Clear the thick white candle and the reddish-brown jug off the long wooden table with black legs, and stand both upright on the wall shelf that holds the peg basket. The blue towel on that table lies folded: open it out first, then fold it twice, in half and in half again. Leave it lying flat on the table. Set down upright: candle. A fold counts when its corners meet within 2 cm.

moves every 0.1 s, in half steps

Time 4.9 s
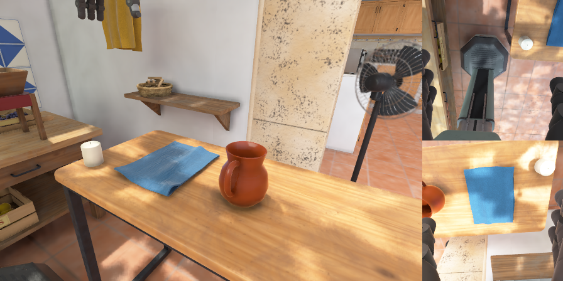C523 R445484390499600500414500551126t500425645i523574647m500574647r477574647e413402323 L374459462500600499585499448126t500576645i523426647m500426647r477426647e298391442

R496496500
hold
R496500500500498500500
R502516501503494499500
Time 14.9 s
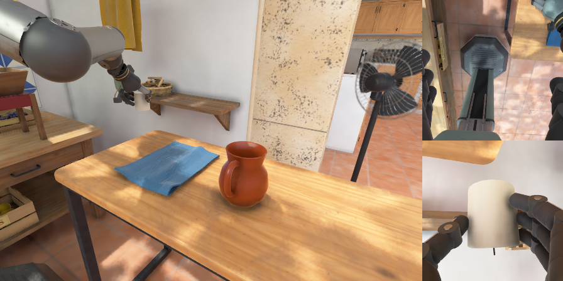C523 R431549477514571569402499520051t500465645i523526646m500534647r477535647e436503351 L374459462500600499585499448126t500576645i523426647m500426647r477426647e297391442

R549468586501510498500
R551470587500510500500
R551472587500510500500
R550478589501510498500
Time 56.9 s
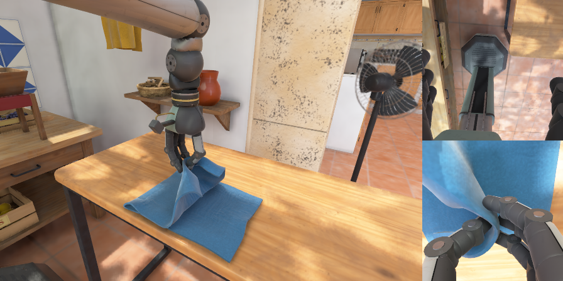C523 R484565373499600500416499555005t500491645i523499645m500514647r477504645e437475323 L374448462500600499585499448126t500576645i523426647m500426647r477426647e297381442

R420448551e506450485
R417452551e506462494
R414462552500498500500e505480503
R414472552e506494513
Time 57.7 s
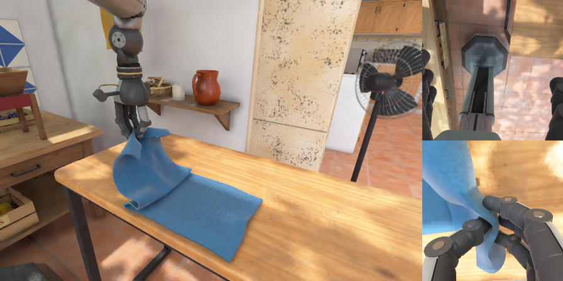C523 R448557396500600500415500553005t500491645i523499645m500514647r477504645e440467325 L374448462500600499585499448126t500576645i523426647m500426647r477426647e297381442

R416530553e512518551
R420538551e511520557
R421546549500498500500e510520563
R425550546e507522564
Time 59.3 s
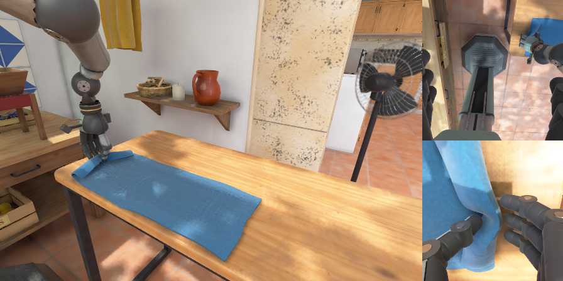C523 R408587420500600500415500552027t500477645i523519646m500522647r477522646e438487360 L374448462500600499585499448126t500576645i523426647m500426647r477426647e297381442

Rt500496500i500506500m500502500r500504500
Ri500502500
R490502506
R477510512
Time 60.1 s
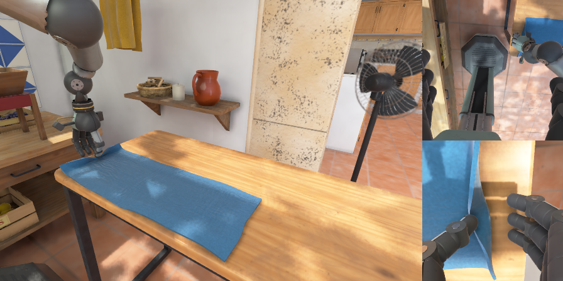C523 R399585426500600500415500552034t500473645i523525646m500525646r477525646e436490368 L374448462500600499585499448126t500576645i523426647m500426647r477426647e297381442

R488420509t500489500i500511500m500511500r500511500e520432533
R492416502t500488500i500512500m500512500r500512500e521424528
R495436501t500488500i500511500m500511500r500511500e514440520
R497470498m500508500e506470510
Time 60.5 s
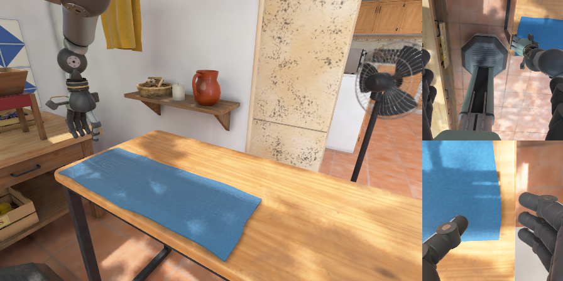C523 R398571427500600500415500552056t500463645i523537646m500537647r477537646e440475373 L374448462500600499585499448126t500576645i523426647m500426647r477426647e298381442

Re500496504
hold
R500500500t500501500i500499500m500499500r500499500
R525500485t500503500e508480482
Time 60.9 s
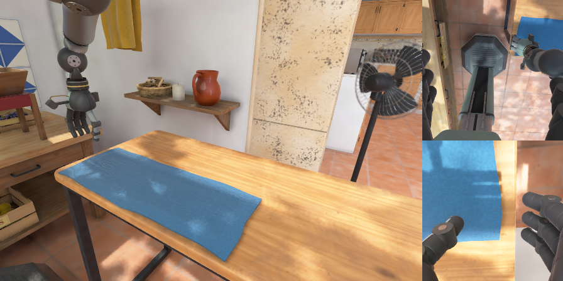C523 R398570426500600500415500552065t500458645i523540646m500540647r477540646e440475373 L374448462500600499585499448126t500576645i523426647m500426647r477426647e298381442

R561498459t500501500i500499500m500499500r500499500e518468446
R583498444e519470419
R587500442m500499500e514474416
R587500442e508478419
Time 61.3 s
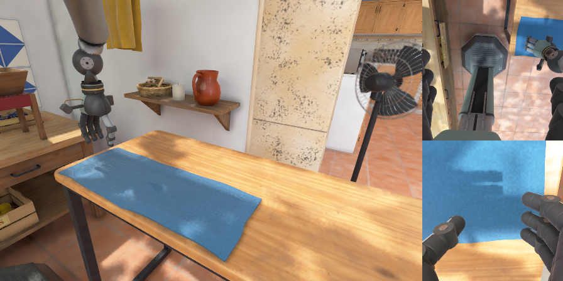C523 R416571415500600500415500552063t500459645i523539646m500540647r477540646e444468358 L375448461500600499585499448126t500576645i523426647m500426647r477426647e298381442

R589498443
R586500443
R585500445
R587500442
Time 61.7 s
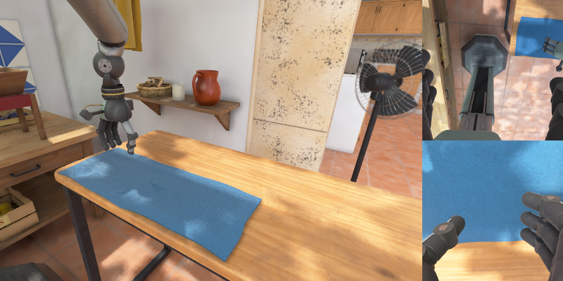C523 R436571404500600500414500552062t500459645i523539646m500539647r477540646e444464341 L374448462500600499585499448126t500576645i523426647m500426647r477426647e297381442

R587502442
R586502443
R587504442
R586504443
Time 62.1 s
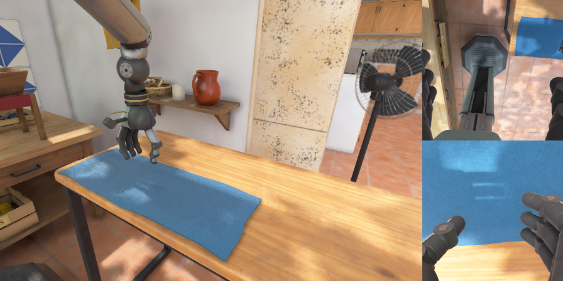C523 R453572393500600500414500552062t500459645i523539646m500539647r477540646e442462331 L374448462500600499585499448126t500576645i523426647m500426647r477426647e297381442

R586504443
R585506445500500500500
R586506443
R586508443500500500500
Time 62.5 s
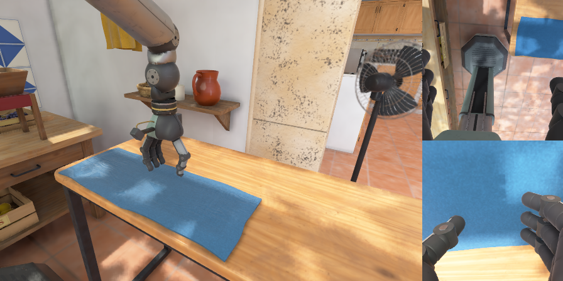C523 R475574380499600500414499552062t500459645i523539646m500539647r477540646e441462327 L374448462500600499585499448126t500576645i523426647m500426647r477426647e297381442

R585508445
R585508445
R585508445500500500500
R586510443
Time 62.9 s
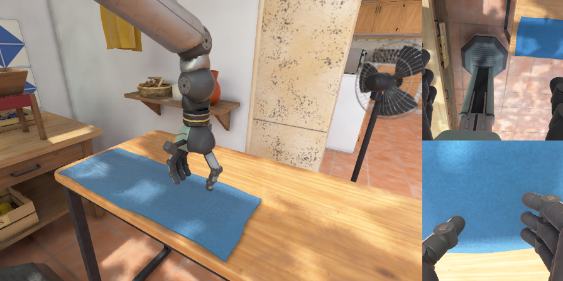C523 R492576370498600500414498552062t500459645i523539646m500539647r477540646e442464332 L374448462500600499585499448126t500576645i523426647m500426647r477426647e297381442

R584512442500500500500e509528572
R577510447e506534589
R568504458e499546597
R560504461e486568596
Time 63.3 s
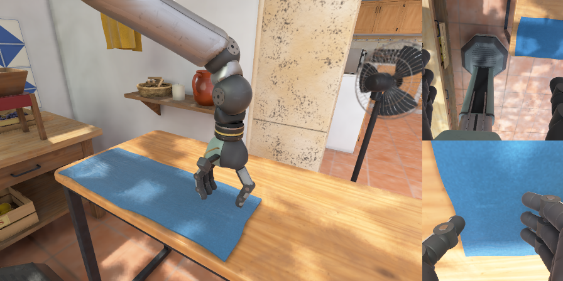C523 R511580358497600501414497552062t500459645i523539646m500539647r477540646e443471349 L375448462500600499585499448126t500576645i523426647m500426647r477426647e297381442

R542496476e483562569
R515490495501498498500e489536531
Re496514507
hold
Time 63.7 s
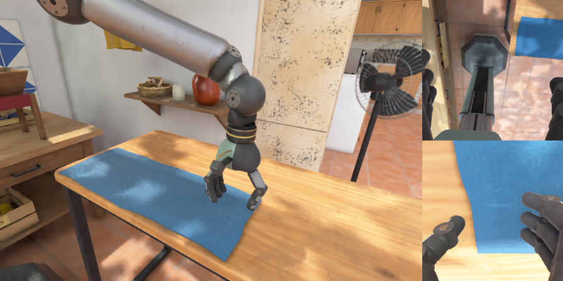C523 R515580356497600501414497551062t500459645i523539646m500539647r477540646e441479357 L374448462500600499585499448126t500576645i523426647m500426647r477426647e297381442

R495496497
hold
R494498499 L496502500
R494508499e499514502 L496512500e507514500
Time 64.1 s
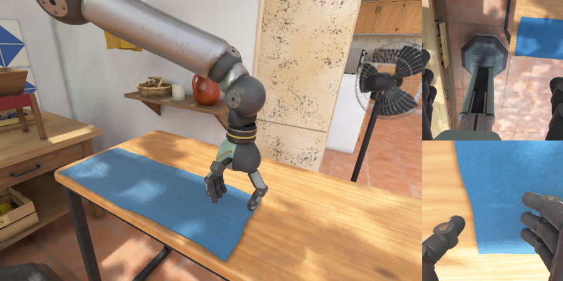C523 R515580356498600501414498551062t500459645i523539646m500539647r477540646e441480357 L374449462500600499585499448126t500576645i523426647m500426647r477426647e297381442

R494522499e499530502 L496524500e506530497
R494528499e499538502 L497532498e507538495
R496522500e499532502 L497526498e507532495
R496508500e499518502 Le507518495
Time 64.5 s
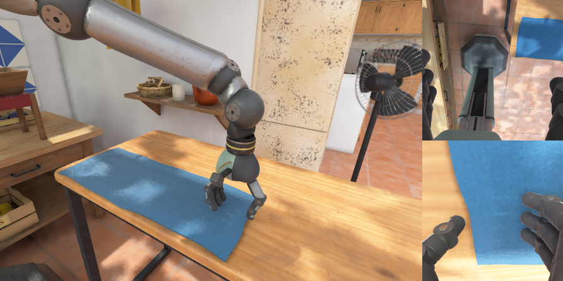C523 R515586356498600501414498551062t500459645i523539646m500539647r477540646e441486357 L375455462500600499585499448126t500576645i523426647m500426647r477426647e297387442

Re499506502
L494498499
hold
hold
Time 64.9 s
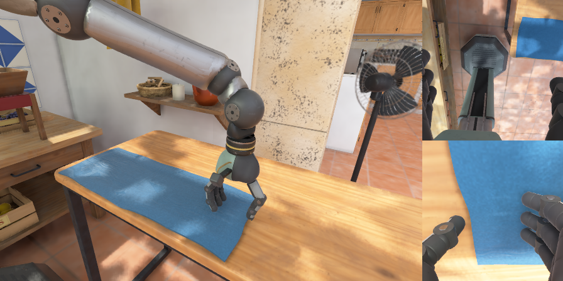C523 R515586356498600501414498551062t500459645i523539646m500539647r477540646e441486357 L374455462500600499585499448126t500576645i523426647m500426647r477426647e297387442

R492506498
R491514495
R493516496
R495514497
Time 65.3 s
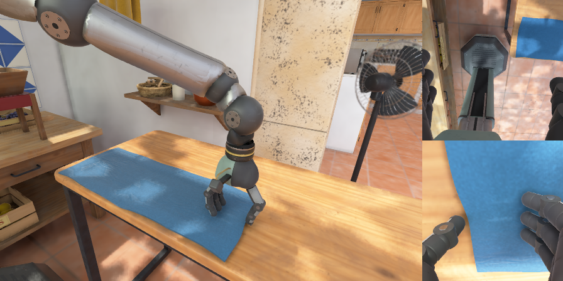C523 R515590355497600501414497551062t500459645i523539646m500539647r477540646e440488357 L374455462500600499585499448126t500576645i523426647m500426647r477426647e297387442

hold
hold
hold
hold
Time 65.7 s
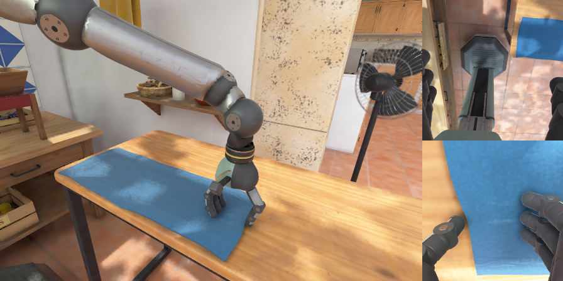C523 R515591355498600501414497551062t500459645i523539646m500539647r477540646e440490357 L374455462500600499585499448126t500576645i523426647m500426647r477426647e297387442

hold
R493496500
R490496501
hold
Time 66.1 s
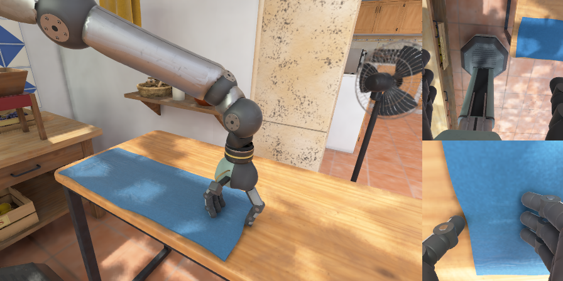C523 R515591355498600501414498551062t500459645i523539646m500539647r477540646e440489357 L374455462500600499585499448126t500576645i523426647m500426647r477426647e297387442

hold
R492496498
hold
hold
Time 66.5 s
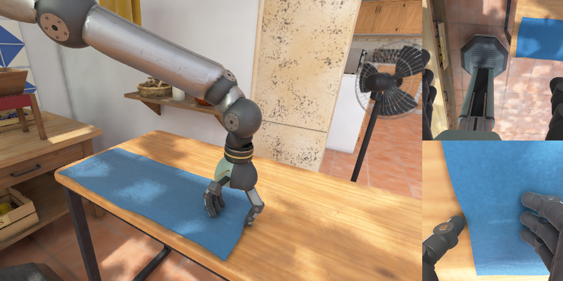C523 R515591355498600501414498551062t500459645i523539646m500539647r477540646e440489357 L374455462500600499585499448126t500576645i523426647m500426647r477426647e297387442

R494498499
R494502499
hold
Rr500499500
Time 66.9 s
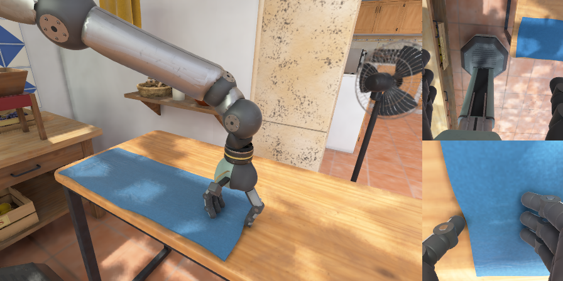C523 R515591355497600501414497551062t500459645i523539646m500539646r477539646e440490357 L374455462500600499585499448126t500576645i523426647m500426647r477426647e297387442

R494500499499500497500
hold
hold
R496502500i500500501
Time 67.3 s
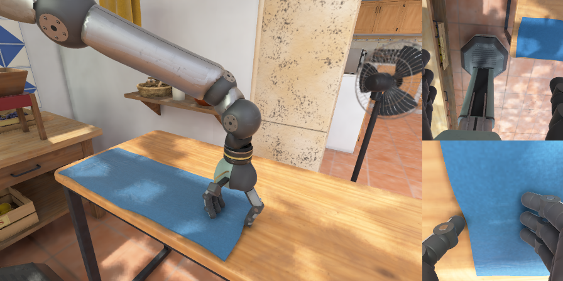C523 R515591355498600501414498551062t500459645i523539646m500539646r477539646e440489357 L374455462500600499585499448126t500576645i523426647m500426647r477426647e297387442

Rt500502500i500498500m500498500r500498500
R494502499t500505500i500495500m500495500r500495500
hold
Rt500505500i500495500m500495500r500495500
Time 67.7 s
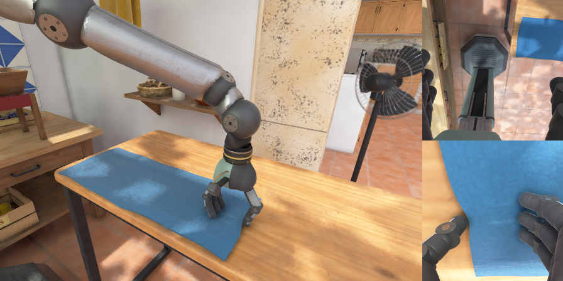C523 R514591356498600501414497551056t500463645i523537646m500536646r477537646e440489357 L374455462500600499585499448126t500576645i523426647m500426647r477426647e297387442

Rt500505500i500495500m500495500r500495500
Rt500505500m500495500
Rt500505500i500495500m500495500r500495500
Rt500505500m500495500
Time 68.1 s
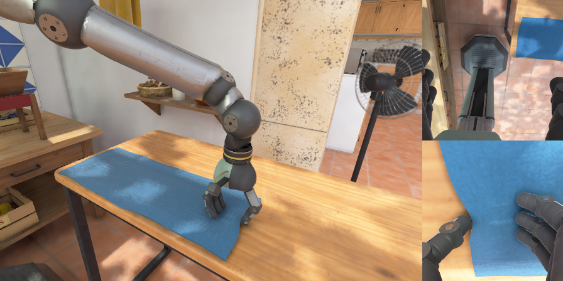C523 R514591356498600501414497551049t500467645i523534646m500534646r477534646e440489357 L374455462500600499585499448126t500576645i523426647m500426647r477426647e297387442

Rt500505500i500495500r500495500
Rt500505500m500495500
Rt500505500m500495500r500496500
Rt500505500i500496500m500495500r500496500
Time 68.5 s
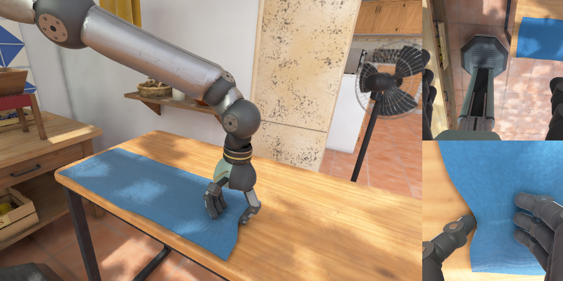C523 R514591356498600501414497551042t500472645i523532646m500531647r477531646e440489357 L374455462500600499585499448126t500576645i523426647m500426647r477426647e297387442

Rt500505500i500496500m500495500r500496500
Rt500505500i500495500m500495500r500496500
Rt500505500m500495500r500496500
Rt500505500i500496500m500495500r500496500
